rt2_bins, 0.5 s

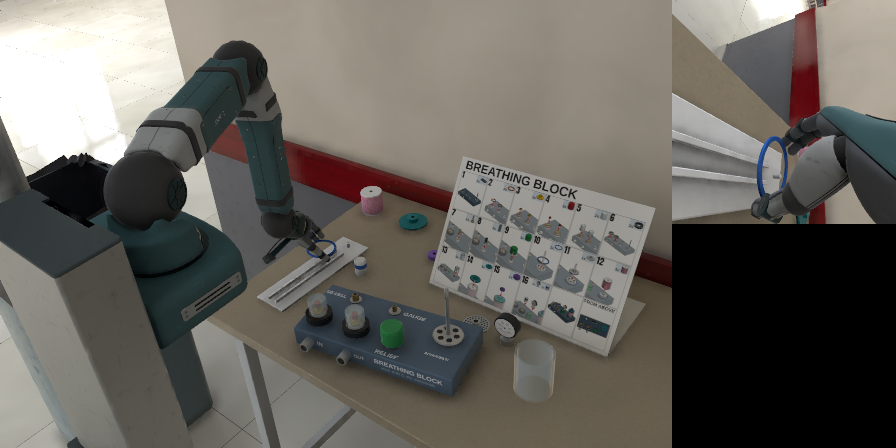R 558 196 57, 47 -25 -85, 56 83 6, 69, tips 15 6 125, 21 91 126, 4 89 125. Base. Camera -354 -816 996, 58 61 -54, 66 -74 -12

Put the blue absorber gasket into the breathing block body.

0 124 116 147 128 128 125 111 128 128 128 128 129 128 128 128 128 128 128 128
